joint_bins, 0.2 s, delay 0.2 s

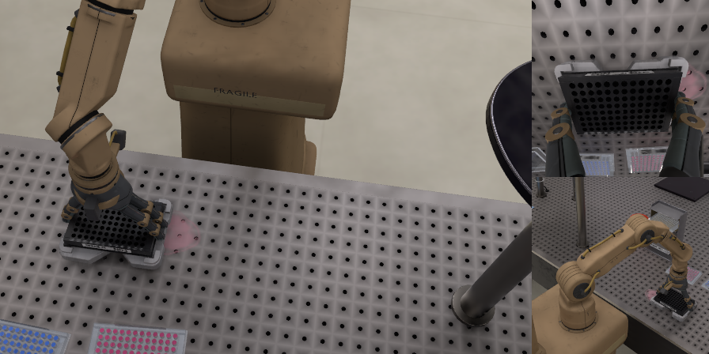R joints 19 56 81 -11 47 -123, 421 -123 29, 5 0 -100, -1 100 0, 106, tips 0 -68 120, 10 69 119, -10 69 119. Torso joints 505. Camera 777 127 836, -50 -5 -87, -14 99 3

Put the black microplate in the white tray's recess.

128 129 126 127 130 127 255 128 124 127 128 130 127 128 131 127 128
